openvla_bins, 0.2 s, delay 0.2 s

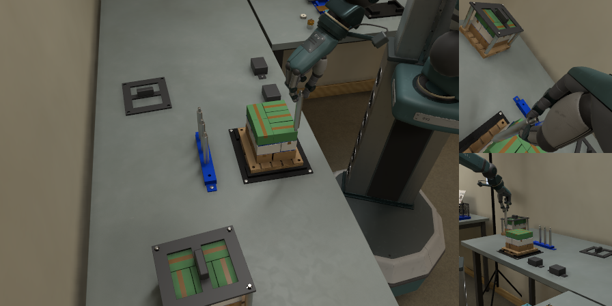R 151 -124 853, -2 67 74, -90 32 -31, 2, tips 16 35 124, 16 59 125, 7 45 63. Base. Camera 769, -1 -69 -72

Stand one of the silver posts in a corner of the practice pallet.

129 147 148 128 128 128 0 128 128 128 128 128 128 128 128 128 128 128 128
